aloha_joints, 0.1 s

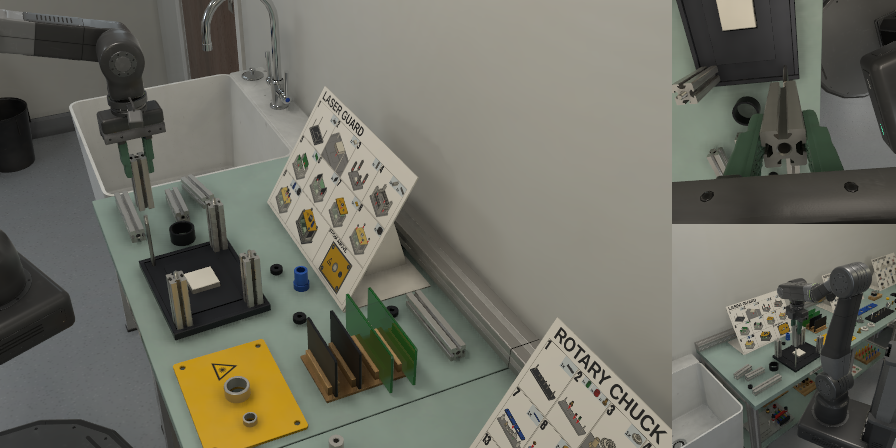R joints 26 5 99 0 75 84, 323 -204 1126, 0 0 -100, -94 34 0, 30. Torso joints 477. Base. Camera -377 -1413 1923, 59 58 -57, 70 -72 -1
[0.462, 0.095, 1.733, 0.003, 1.316, 1.459, 0.27, 0.477, 0.000, 0.000, 0.000]

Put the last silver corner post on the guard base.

[0.463, 0.097, 1.747, 0.004, 1.300, 1.458, 0.00, 0.477, 0.000, 0.000, 0.000]
